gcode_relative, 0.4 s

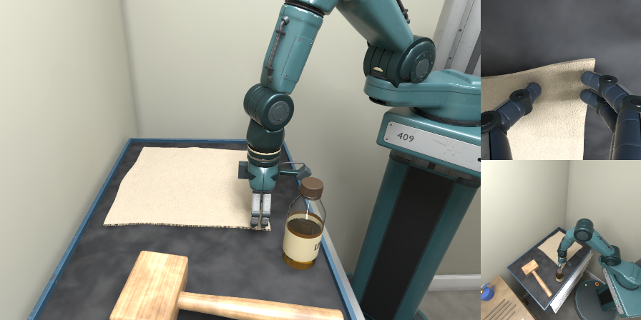R 429 -206 908, 0 0 -100, 75 66 0, 35, tips 0 -25 122, 10 24 123, -10 24 123. Camera 838 87 1316, -66 -56 -50, -66 75 4

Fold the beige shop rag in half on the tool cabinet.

G91 G1 X0.1 Y0.1 Z-1.8 A0.0 B0.0 C0.0 S26.4
M100 (thumb) 0.0 4.3 -0.1
M100 (index) 0.0 -6.0 0.3
M100 (middle) 0.0 -6.0 0.3
